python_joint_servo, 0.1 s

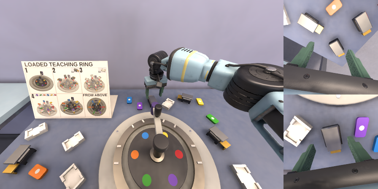R joints 127 10 -100 59 -79 85 -146, 630 -71 76, 0 0 -100, -25 97 1, 72. L joints 86 123 -43 137 -66 88 -48, 248 458 174, 0 0 -100, -94 -35 0, 72. Torso joints 359. Base. Head 0 41. Camera 215 0 448, 75 0 -66, 0 -100 0
right.servo_j([2.217, 0.173, -1.753, 1.029, -1.384, 1.491, -2.556])
right.gripper.move(0.072)
left.servo_j([1.494, 2.141, -0.748, 2.386, -1.148, 1.536, -0.843])
left.gripper.move(0.072)
torso.move(0.359)
base.move(0.000, 0.000, 0.000)
head.move(0.001, 0.722)

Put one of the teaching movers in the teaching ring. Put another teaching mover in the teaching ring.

right.servo_j([2.217, 0.173, -1.753, 1.027, -1.385, 1.491, -2.555])
left.servo_j([1.513, 2.227, -0.907, 2.422, -1.216, 1.421, -0.672])
head.move(0.003, 0.722)
